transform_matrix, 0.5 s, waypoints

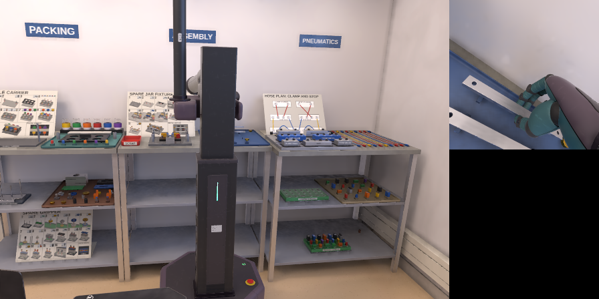R 733 -181 49, 0 1 -100, 100 0 0, 13, tips 15 31 124, 24 59 125, 7 59 125, -10 41 57, -22 41 52. Base. Camera -1489 186 472, 96 -15 -25, -15 -99 3
matrix: 0.000 1.000 -0.001 0.733 1.000 0.000 0.006 -0.181 0.006 -0.001 -1.000 0.049; gripper: 0.013; thumb: 0.015 0.031 0.124; index: 0.024 0.059 0.125; middle: 0.007 0.059 0.125; ring: -0.010 0.041 0.057; little: -0.022 0.041 0.052
base: 0.000 0.000 0.000

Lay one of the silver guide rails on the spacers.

matrix: 0.000 1.000 -0.003 0.650 1.000 0.000 0.007 -0.097 0.007 -0.003 -1.000 0.117; gripper: 0.000; thumb: 0.017 0.048 0.119; index: 0.022 0.050 0.122; middle: 0.006 0.052 0.122; ring: -0.010 0.042 0.056; little: -0.022 0.042 0.051
